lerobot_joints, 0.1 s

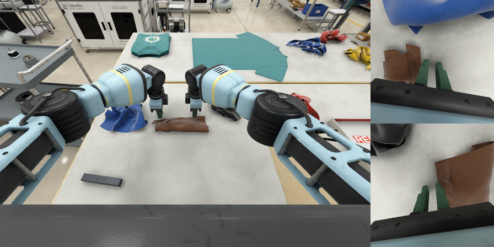R joints 98 -4 -92 31 82 -76 -52, 639 -46 836, 5 0 -100, -100 2 -5, 16. L joints 98 10 -93 47 84 -78 -53, 629 121 836, 0 0 -100, 100 -1 0, 16. Torso joints 452. Base. Head 0 52. Camera 161 0 1360, 62 0 -79, 0 -100 0
{"right_j1.pos": 97.7, "right_j2.pos": -4.3, "right_j3.pos": -92.5, "right_j4.pos": 30.8, "right_j5.pos": 82.3, "right_j6.pos": -75.7, "right_j7.pos": -52.2, "right_grip.pos": 15, "left_j1.pos": 98.2, "left_j2.pos": 9.9, "left_j3.pos": -93.0, "left_j4.pos": 46.6, "left_j5.pos": 83.8, "left_j6.pos": -77.5, "left_j7.pos": -52.8, "left_grip.pos": 14, "t1.pos": 452.1, "forward.pos": 0.0, "left.pos": 0.0, "turn_left.pos": 0.0, "pan.pos": 0.0, "tilt.pos": 52.0}

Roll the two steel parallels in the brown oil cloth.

{"right_j1.pos": 97.5, "right_j2.pos": -8.7, "right_j3.pos": -91.9, "right_j4.pos": 21.3, "right_j5.pos": 81.5, "right_j6.pos": -72.6, "right_j7.pos": -57.5, "right_grip.pos": 15, "left_j1.pos": 98.0, "left_j2.pos": 4.9, "left_j3.pos": -91.9, "left_j4.pos": 35.3, "left_j5.pos": 84.4, "left_j6.pos": -77.6, "left_j7.pos": -59.3, "left_grip.pos": 14, "t1.pos": 452.1, "forward.pos": -0.1, "left.pos": 0.0, "turn_left.pos": 0.0, "pan.pos": -0.1, "tilt.pos": 52.0}
